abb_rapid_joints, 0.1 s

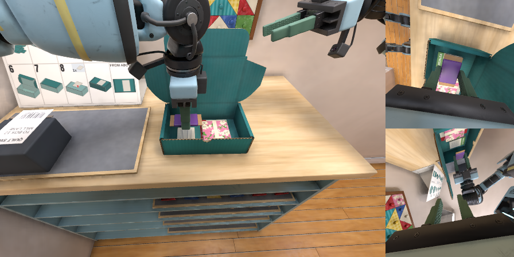R joints 130 49 -71 74 149 -76 123, 595 -194 1094, 0 95 -32, -100 2 5, 36. L joints 150 10 -102 85 -64 85 -20, 514 -1 930, 0 0 -100, 100 -2 0, 41. Torso joints 279. Base. Head -3 46. Camera 233 -4 1180, 70 -4 -72, -5 -100 0
T_ROB_R: MoveAbsJ [129.8,48.6,-71.0,73.6,149.0,-76.0,123.4], vmax, fine, tool0;
T_ROB_R: g_MoveTo 36.0;
T_ROB_L: MoveAbsJ [150.2,10.0,-102.4,84.7,-64.3,85.2,-20.1], vmax, fine, tool0;
T_ROB_L: g_MoveTo 41.4;
Set_torso [278.7];
Set_base [0.0,0.0,0.0];
Set_head [-2.9,45.8];

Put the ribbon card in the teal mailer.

T_ROB_L: MoveAbsJ [149.2,9.5,-102.8,85.0,-65.1,84.2,-19.5], vmax, fine, tool0;
T_ROB_L: g_MoveTo 38.4;
Set_base [0.0,-0.1,0.0];
